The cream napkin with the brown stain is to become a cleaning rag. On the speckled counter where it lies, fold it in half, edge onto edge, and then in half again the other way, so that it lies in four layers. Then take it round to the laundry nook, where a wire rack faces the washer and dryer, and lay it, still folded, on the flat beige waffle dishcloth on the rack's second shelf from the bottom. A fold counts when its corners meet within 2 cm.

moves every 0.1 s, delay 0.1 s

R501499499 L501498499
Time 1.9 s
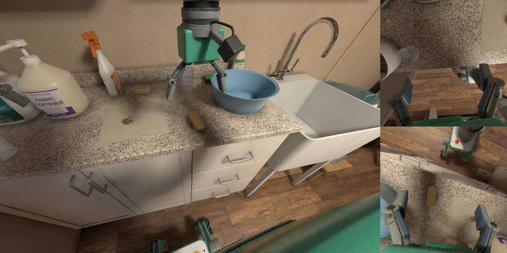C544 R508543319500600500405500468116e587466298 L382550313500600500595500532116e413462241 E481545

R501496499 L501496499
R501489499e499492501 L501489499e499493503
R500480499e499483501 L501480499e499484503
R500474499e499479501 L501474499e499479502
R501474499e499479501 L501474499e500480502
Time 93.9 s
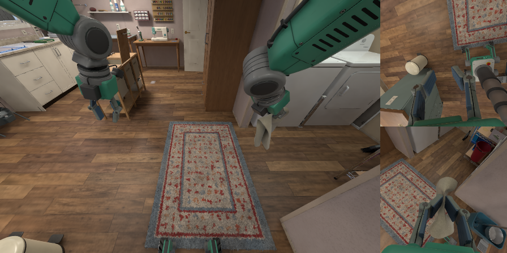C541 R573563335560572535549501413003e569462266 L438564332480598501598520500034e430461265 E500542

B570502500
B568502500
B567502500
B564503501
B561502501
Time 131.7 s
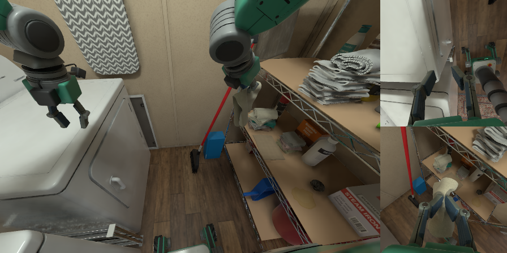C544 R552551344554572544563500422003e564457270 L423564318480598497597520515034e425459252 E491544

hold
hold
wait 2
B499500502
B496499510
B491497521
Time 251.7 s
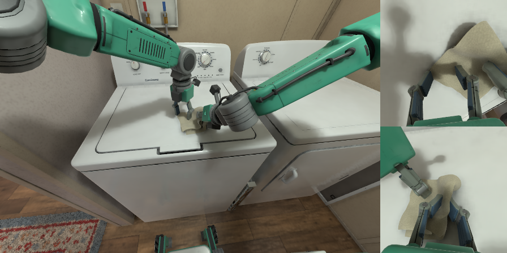C544 R515584350467563570594532514004e603503312 L496587357500600500586500449047e445503296 E492544

L498503499501499501493
hold
L498502500500500501500
L498503500500501501504
L498503499500500501504
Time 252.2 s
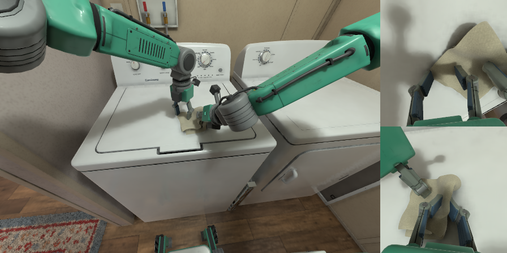C544 R515584350467563570594532514004e603503312 L497587357500600500587500450041e445503296 E492544

L498503499500500501490
L498503499500500501490
L498503499500500501497
hold
L497503500501500501509
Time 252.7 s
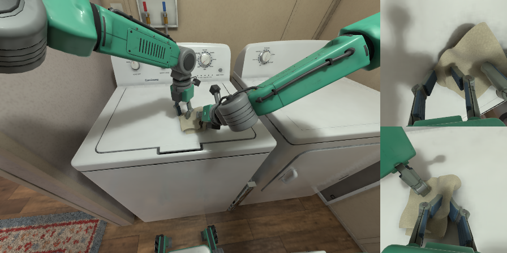C544 R515584350467563570594532514004e603503312 L497587357500600500587500450031e444503296 E492544

hold
hold
hold
hold
L498501499
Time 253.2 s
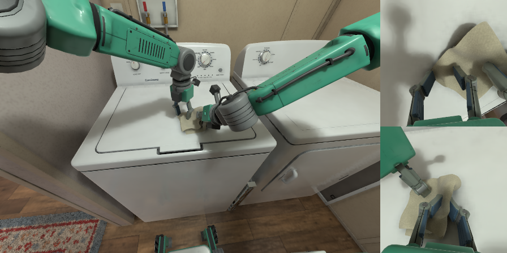C544 R515584350467563570594532514004e603503312 L496588357500600500587500450040e444503296 E492544

L498499499
L498497499
L498493498
L494487498
L488480499
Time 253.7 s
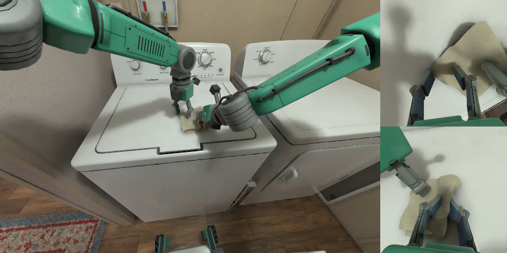C544 R515584349467564570594532514004e603503311 L496586356499600500587501450041e444502295 E492544

L480473499
L476470499
L483480499
hold
hold
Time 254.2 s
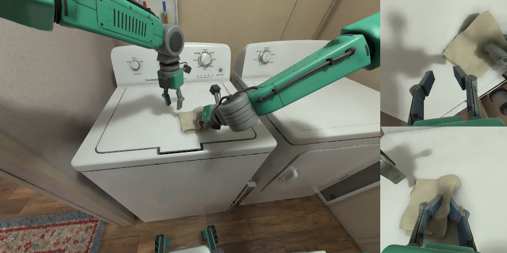C544 R516584350468564570594532514004e604503311 L487575357500600501587501450041e438494292 E492544

L500499499
L497497497500499500493
L487489490500493499500
L476482484500486497500e473482489
L470479480500484496500
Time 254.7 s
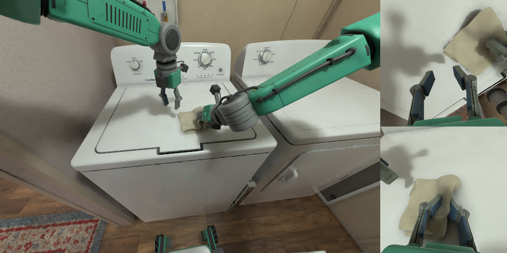C544 R515584349467564570594532514004e603503311 L484572354500600501590500456034e435492290 E492544

L469480479499484497500
R499500499 L469482480499485498500
R499499499 L469485480499486499500
R498497499 L470487479499488500500
R497495499 L469488478499488501500
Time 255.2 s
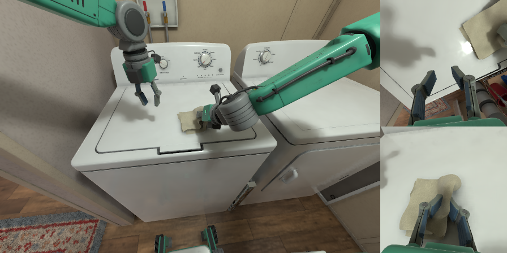C544 R516584349468564570594532514004e604503311 L468563344505600501599496483034e420479279 E492544

R496490498500500501500 L468490478499488502500e481487481
R495486498 L469491478499489502500e482489482
R494485498500500502500 L469492479499491503500e485489482
R494486498 L470492481499493504500e488491483
R495487498500500502500 L471493483499495504500
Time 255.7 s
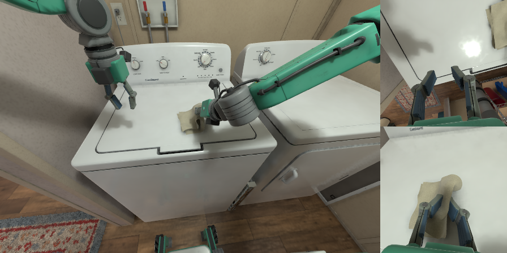C544 R513579349466563570593534514004e603500310 L451559333501600501600499503034e410470267 E492544

R495487498 L473494484499496505500
R495487499500500501500 L474495485499496506500
R494487498500500501500 L475495485499496506500
R494488498 L475495487499497507500
R494487498500500501500 L476495488499498508500
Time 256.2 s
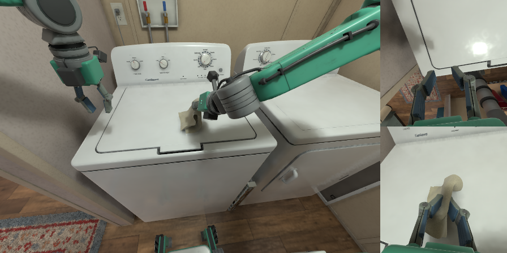C544 R511573349465563570592536514004e603496308 L437556325491600499599509511034e406465258 E492544

R494487498500500502500e500498499 L477496489499498509500e502496494
R495488498e500499500 L479497490499499509500
R497493499 L487498494
hold
L500499499500499501500
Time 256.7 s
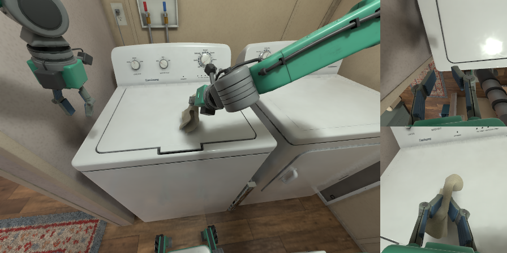C544 R508568348464562570592537514004e602494307 L427556321479598498597521513034e406463254 E492544

hold
L501498499500500500500
hold
R500498499
R499498499
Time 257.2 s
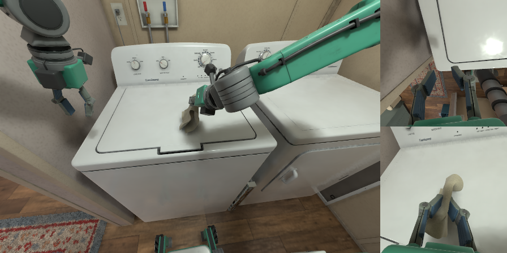C544 R508568348464562570592537514004e602494307 L427555321479598497597521513034e407463254 E492544

L501499499
hold
hold
R504487499500500499500
R508476500500500498500
R513474500500500498500
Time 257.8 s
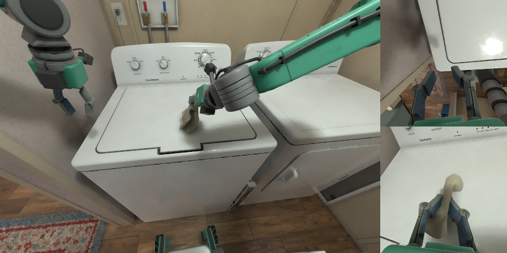C544 R509566348464562570592537514004e602492306 L427556321479598497597521513034e407463253 E492544

R516480501501500498500
R520487503
R525492504e526504490
R530494504e531508488
R536494505e535508484
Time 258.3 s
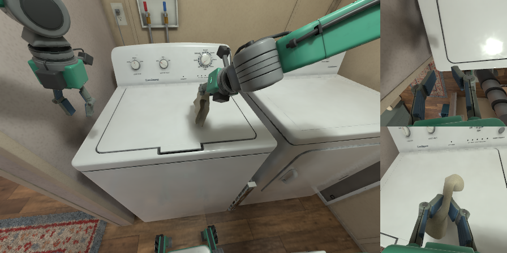C544 R518557350466563570593534515004e613488298 L427556321479598497597521513034e407463254 E492544

R541495505e538510481
R541497505e537512480
R526499503
R509499501
hold
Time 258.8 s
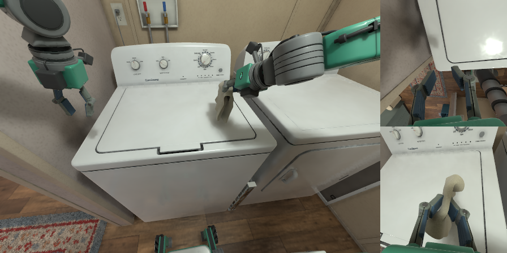C544 R537556353465563570593535515004e630493288 L427555321479598497597521513034e406463254 E492544

hold
hold
hold
R499498498
hold
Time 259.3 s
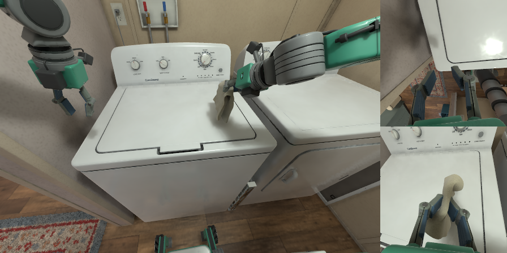C544 R537556353466563570593534515004e630493288 L427556321479598497597521513034e406463254 E492544

hold
hold
R499498499
hold
hold
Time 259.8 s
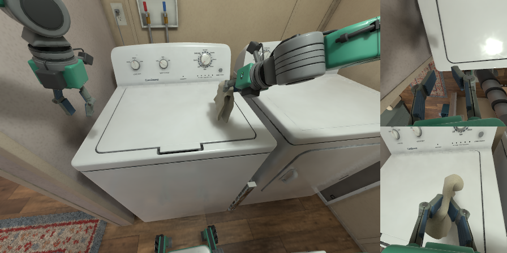C544 R537556353466563570593534515004e630493288 L427555321479598497597521513034e407463254 E492544

hold
hold
hold
hold
R477499495500500495500
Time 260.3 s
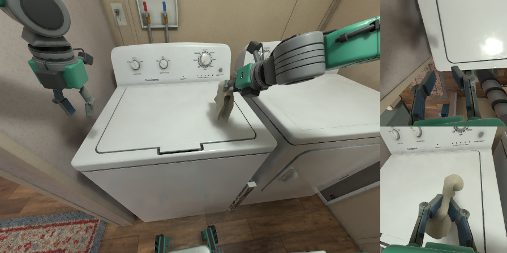C544 R537556353466563570593534515004e630492288 L427555321479598497597521513034e407463254 E492544

R455499492501500491500
R446499491502500489500e432474524
R448498490502500488500e434480518
R454499490502500488500 L499499498
R458499491502500489500
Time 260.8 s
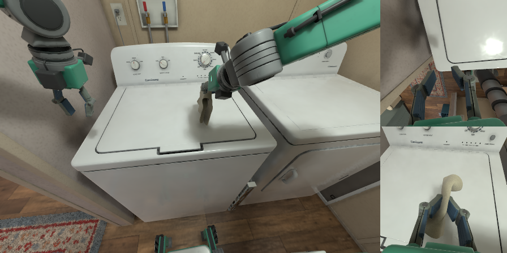C544 R517556350476566571597519515004e604481297 L427556321479598497597521513034e406463254 E492544

R461498492502500489500
R463499493502500488500e444494501
R467500493503499487500e449499500
R470500494503499488500e453501497
R474500495502500488500e455502495
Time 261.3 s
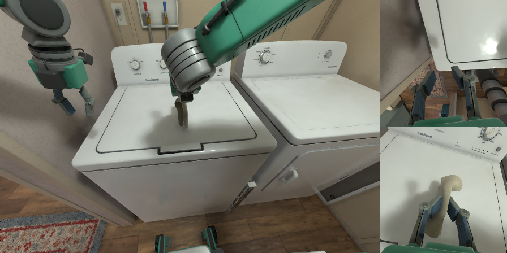C544 R496557346491567574599496516004e573476298 L427556321479598497597521513034e407463254 E492544

R476500495502500487500e457504495
R478501495503500487500e459506495
R480503495503500487500e461508494
R483503496503500486500e464510494
R486503496502500487500
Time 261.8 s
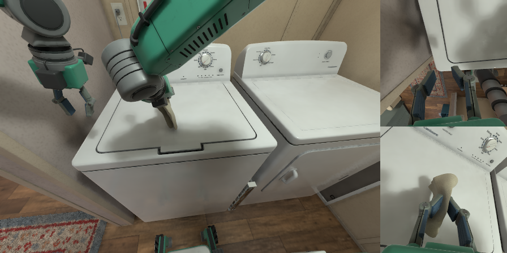C544 R482558344507564576595472515004e550478294 L427556321479598497597521513034e407463254 E492544

R493502497501500492500
R501501499
R512504501
R522510503500499502500
R526514503500500503500
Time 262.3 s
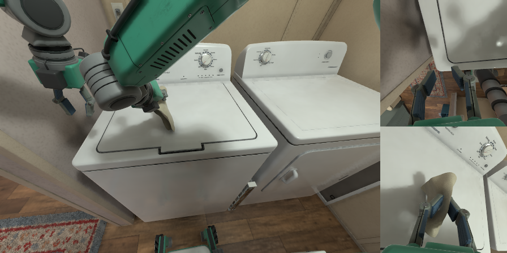C544 R480560344515561577590459514004e542480292 L428556321479598497597521513034e408463254 E492544

R526514503499500503500e516502510
R525513503499500503500e518503511
R526513503499500505500e519503511
R526514503499500507500e523503511
R526514503498500510500e528504513
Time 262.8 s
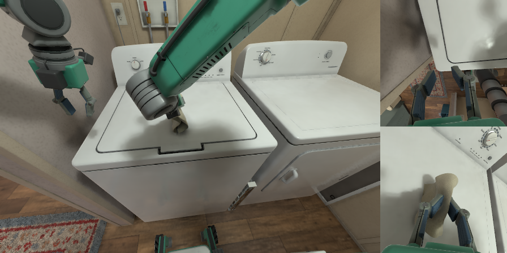C544 R493569346511563577593466515004e552479297 L428556321479598497597521513034e408463254 E492544

R526513503498501513500e534505514
R525512504498500515500
R523513503497500516500
R521514502497500517500
R518513501497500517500
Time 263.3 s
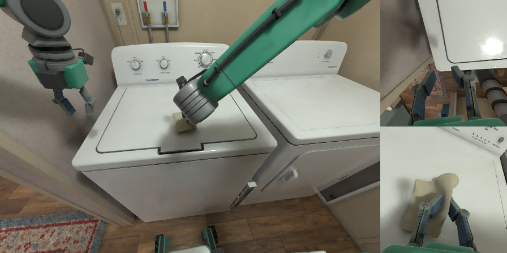C544 R506577348495567574598490516004e571482303 L427556321479598497597521513034e407463254 E492544

R515511501497500517500
R513509501498500516500e541524512
R511508500498500514500e538525510
R509506500498500513500
R507504500499500511500
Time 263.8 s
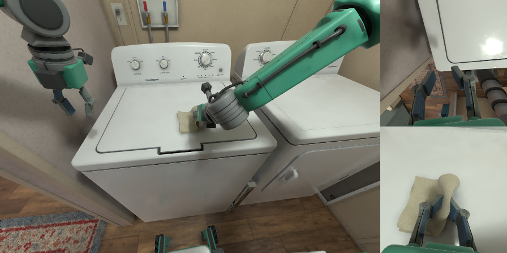C544 R514583349475566571597521515004e592493309 L427556321479598497597521513034e407463254 E492544

R504502500499500507500
hold
hold
hold
L518501508501503496495
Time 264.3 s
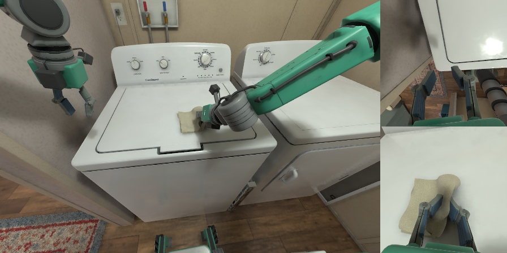C544 R515584350467564570594532515004e600498310 L427555321479598497597521513034e407463254 E492544

L536504518501506491500
L543505522501507490500
L542506521501508490500e504515527
L541506520501508491500e504517527
L539507519501508492500
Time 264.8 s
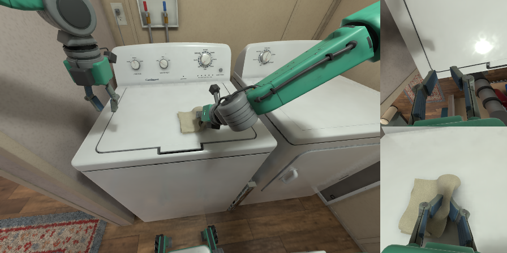C544 R515584350467564570594532515004e600498310 L444558329492600500600508504029e409467263 E492544

R501501499 L538508519501509493500
L537508519501509494500
L535509518501509496500
L534509518501510497500
L535510519500511499500
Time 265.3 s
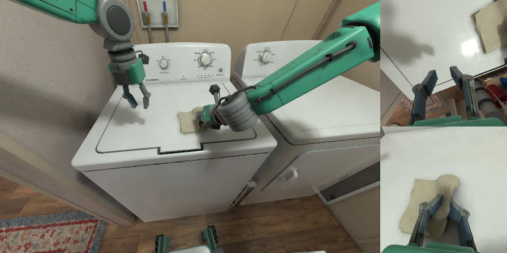C544 R515584350467563570594532515004e600498310 L464563340503600501599497488029e417476276 E492544

L534511519500512500500
L534512519501513501500e526526524
L532513519501514502500
L531514518501514502500
L528515516501513502500
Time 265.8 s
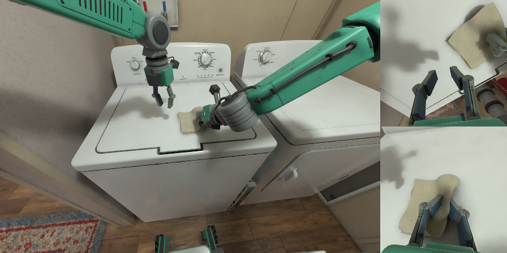C544 R515584349467563570594532515004e600498310 L482570351502600499593498465029e431488288 E492544

L523516512501510501500
L518516508501506501500
L512518505501503501500
L507519502
L502515501
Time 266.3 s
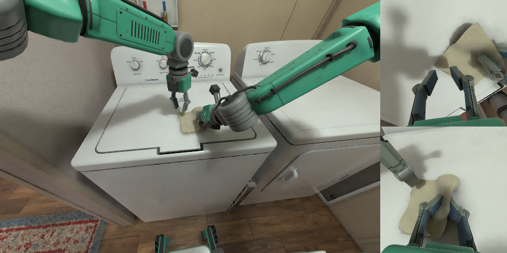C544 R515584349467563570594532515004e600498310 L494580357499600500587501450029e444500294 E492544

L498511501
L496507500
L496506500
L497505500
L498504500
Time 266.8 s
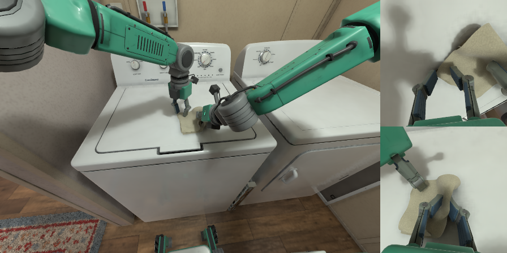C544 R515584349467563570594532515004e600498310 L494586358499600500587501450029e444503295 E492544

L498502499
L498503499
hold
hold
hold
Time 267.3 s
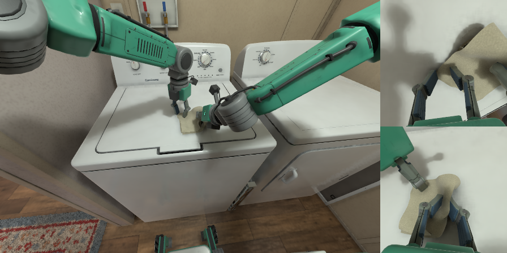C544 R515584349467563570594532515004e599498310 L494587359499600500587501450028e444504296 E492544

L499503499500500500495
hold
L498502499
hold
hold
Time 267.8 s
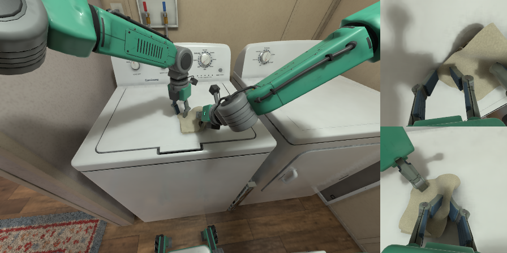C544 R515584350467563570594532515004e599498310 L494588359500600500587500450028e444504296 E492544

hold
hold
hold
L498501499
L498499499
L498497499
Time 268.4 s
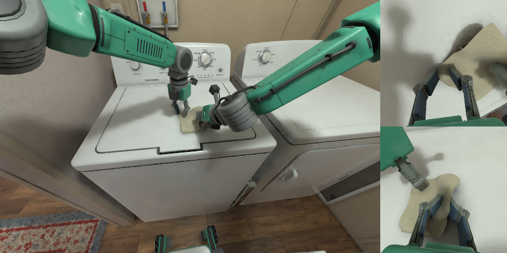C544 R515584350467563570594532515004e599498310 L494587359500600500587500450023e444504296 E492544

L498493498
L494486497e495497500
L489479497
L482472496
L479469495
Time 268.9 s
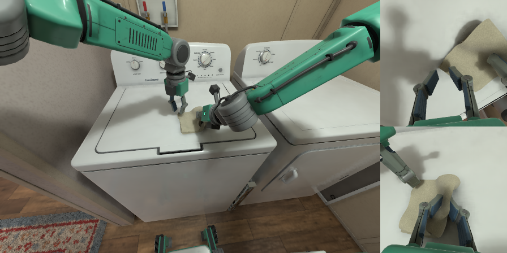C544 R515584349467563570594532515004e599498310 L491581358499600500587501450024e441500295 E492544

L485478495
hold
hold
hold
R499500499500500498500 L494494495500496499505
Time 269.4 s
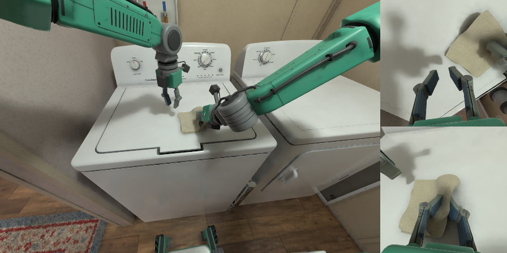C544 R515584349467563570594532515004e600498310 L486574357499600500587501450024e436494292 E492544

R498499499 L488489491500493498500
R498497498501500497500 L483488489500491497500
R497496498501500496500 L482489488500491497500
R496494499501500496500 L482489486500491498500
R496491499501500496500 L481488485499491499500e482489491
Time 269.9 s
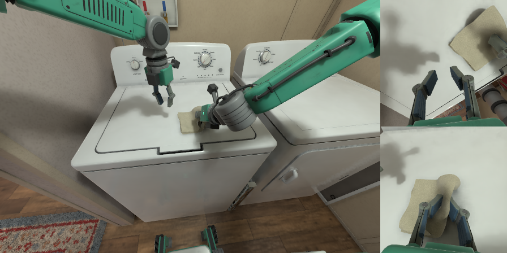C544 R514584349470564570595528515004e597496309 L479569352503600501593497462029e429488288 E492544

R496489498501500495500 L480488485499491499500e481490491
R496489498501500495500 L478489485500491499500e482489489
R495489498501500495500 L477490484500490500500e484489487
R494487498501500495500 L477490483500490500500
R492481498501500494500 L475489482499490501500
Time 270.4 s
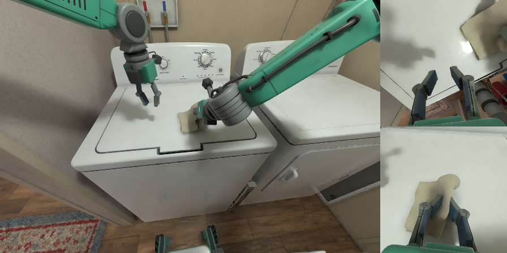C544 R513578349476566571597519516004e592489307 L468564345504600501598496480029e419480280 E492544

R490474497501499493500 L471489479499489501500
R487467497501499492500e483475482 L468490477499488502500
R486463496501500491500e482475481 L467490476499489503500
R488467496501501492500 L471491479499491503500
R491473497501501493500 L476493483500493503500
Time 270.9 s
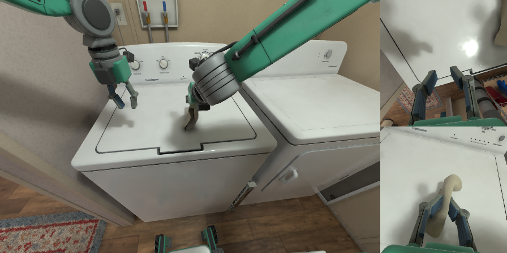C544 R507563348485567572599505517004e583477298 L452559334501600501600499500029e410472269 E492544

R497482499501503495500 L482495488499495503500
R501488500501504496500 L487496492499497502500
R503492500501504496500 L490497494499498502500e494500497
R503492499501505497500 L490497494500499503500e495500498
R504492498501506497500 L490497493500499503500e497499497
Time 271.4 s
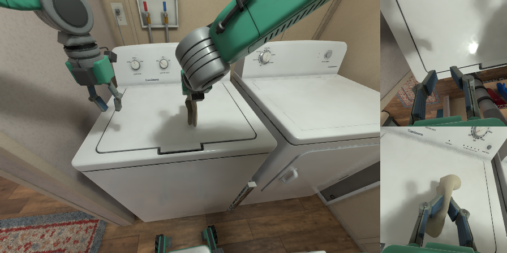C544 R506556348495567574599496511004e577471292 L444558329497600500600503507029e406468262 E492544

R505492497500506497500 L490497493500499502500
R507493498500506497500 L491497494500499502500
R508493498500506497500 L491497494499499503500
R509493498501507497500 L491497494499498503500
R509494498501508498500 L492497495
